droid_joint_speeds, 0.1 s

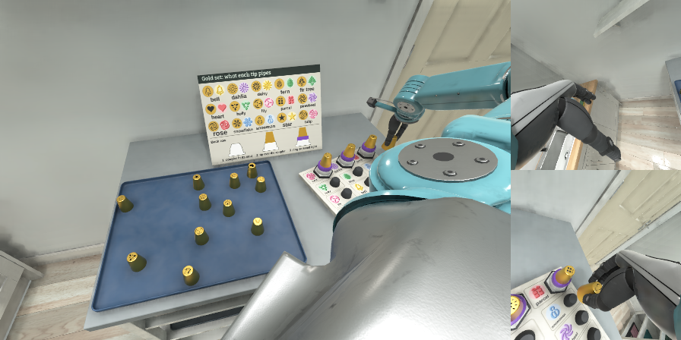R joints 74 118 -104 87 59 -47 88, 122 -789 944, 0 0 -100, -11 -99 0, 22, tips 15 26 124, 21 62 126, 4 64 125. L joints 124 26 -53 64 67 -115 31, 520 226 1426, 0 0 -100, -100 0 0, 96, tips 15 12 123, 21 -106 124, 4 -106 125. Torso joints 347. Base. Head -52 46. Camera 104 -63 1404, 43 -55 -72, -79 -62 0

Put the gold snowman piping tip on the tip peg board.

[0.04, -0.20, -0.35, -0.13, -0.16, 0.23, 0.32, 0.92, 0.000, 0.000, 0.000, 0.000, 0.000, 0.000, 0.000, 0.000, 0.000, 0.00, 0.00, 0.00, 0.00, 0.00, 0.00, 0.00, 0.00, 0.000, 0.000, 0.000, 0.000, 0.000, 0.000, 0.000, 0.000, 0.000, 0.000, 0.000, 0.000, 0.00, 0.00, 0.00]
